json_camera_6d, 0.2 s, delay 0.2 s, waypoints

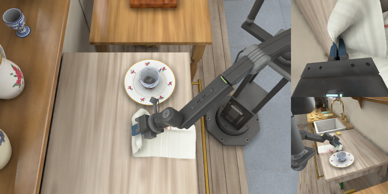R -38 131 1042, -70 34 63, 71 23 66, 3. Camera 1039, -2 -40 -92
{"arm": {"position": [-0.038, 0.131, 1.042], "rotation": [-0.081, -0.912, 0.402, 0.714, 0.228, 0.662], "gripper": 0.003}}

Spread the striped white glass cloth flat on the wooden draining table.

{"arm": {"position": [-0.042, 0.131, 1.044], "rotation": [-0.081, -0.912, 0.401, 0.713, 0.228, 0.663], "gripper": 0.014}}
